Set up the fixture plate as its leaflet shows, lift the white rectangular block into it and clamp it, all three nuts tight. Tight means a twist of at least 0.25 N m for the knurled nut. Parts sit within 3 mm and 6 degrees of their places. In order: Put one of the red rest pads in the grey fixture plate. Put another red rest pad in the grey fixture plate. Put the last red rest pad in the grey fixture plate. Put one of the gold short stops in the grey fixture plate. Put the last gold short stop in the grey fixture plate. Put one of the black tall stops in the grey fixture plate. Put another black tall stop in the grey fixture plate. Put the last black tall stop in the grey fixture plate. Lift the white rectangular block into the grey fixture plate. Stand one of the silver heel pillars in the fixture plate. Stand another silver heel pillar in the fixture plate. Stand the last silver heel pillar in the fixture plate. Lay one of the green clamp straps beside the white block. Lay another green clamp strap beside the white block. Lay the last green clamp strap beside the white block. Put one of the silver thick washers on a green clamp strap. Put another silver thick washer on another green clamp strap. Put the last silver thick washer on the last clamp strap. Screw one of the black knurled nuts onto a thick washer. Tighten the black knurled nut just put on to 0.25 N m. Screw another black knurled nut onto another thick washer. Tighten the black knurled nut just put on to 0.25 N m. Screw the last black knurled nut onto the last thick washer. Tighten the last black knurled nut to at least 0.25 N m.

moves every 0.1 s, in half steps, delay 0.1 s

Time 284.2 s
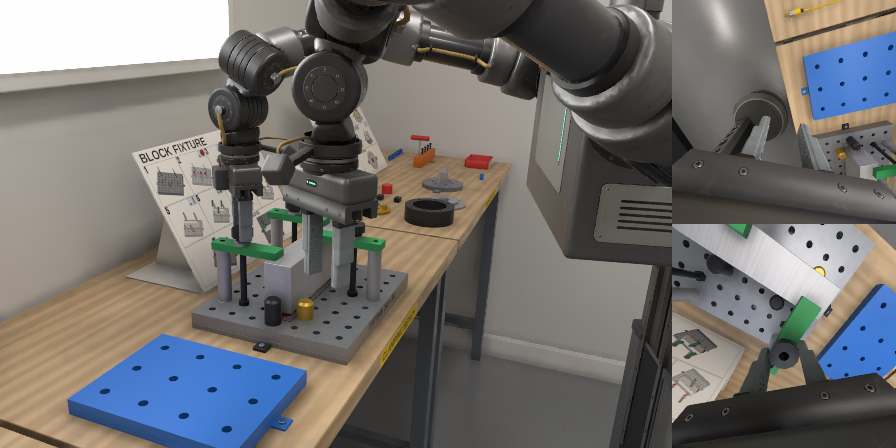C519 R462592498501600500527499404037e510506533 L499574415500600500435500576039e509485358

hold
R500500500500504500500
hold
hold
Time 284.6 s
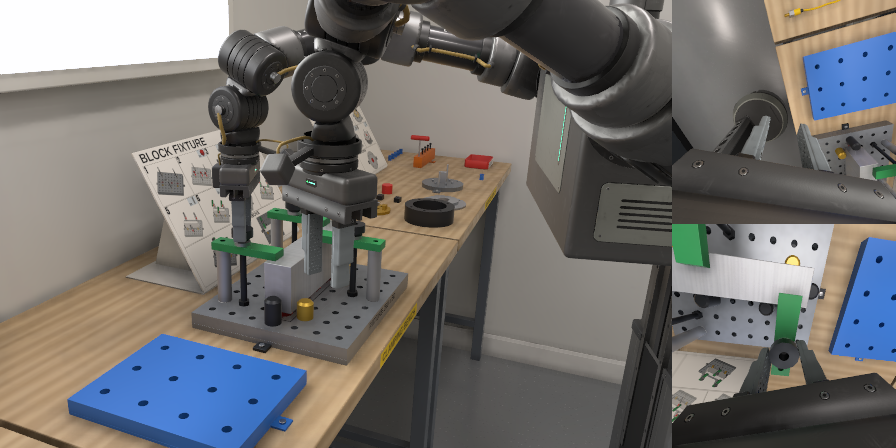C519 R462592498501600499496499400037e510506533 L499574415500600500435500576039e509485358

R500500500500500500514
R500500500500500500512
hold
hold
R502500501500492500500
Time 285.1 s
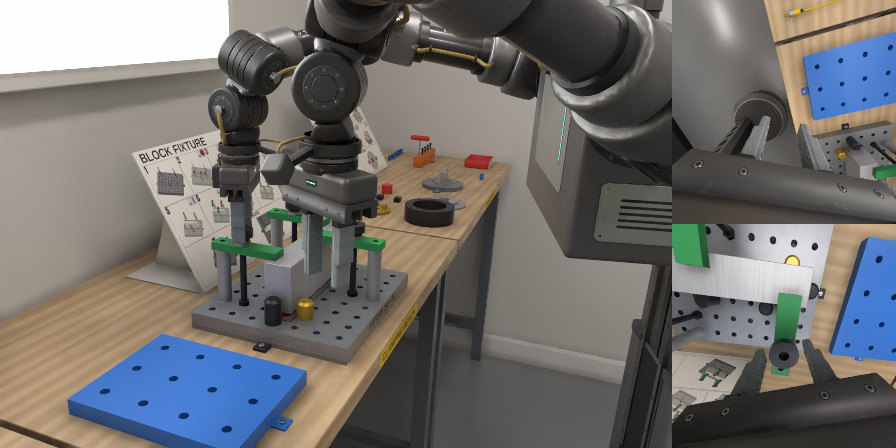C519 R462592498501600499496499400049e510506533 L499574415500600500435500576039e509485358

R502500501500452500500
R500500500500408500500
R500498500500386500500e507470489
R500498500500382500500
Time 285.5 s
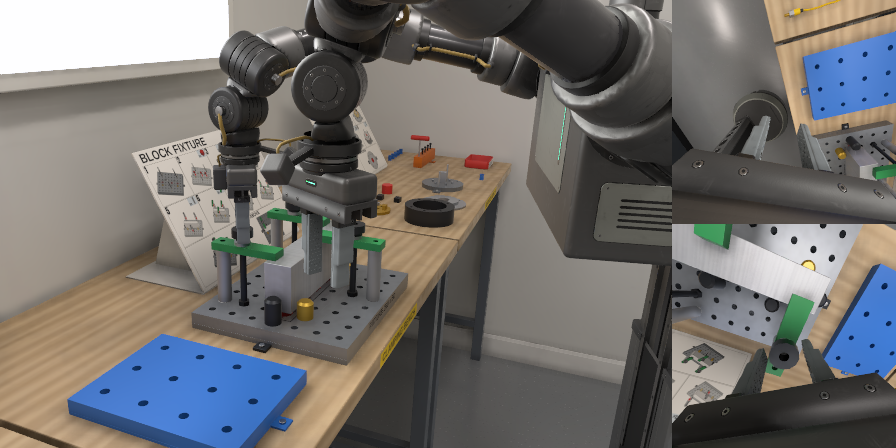C519 R462592498501600500530499405049e510504533 L499574415500600500435500576039e509485358

R500498500500382500500
R500500500500384500500
R499500502500386500500e502492499
R502500501500382500500e499504504
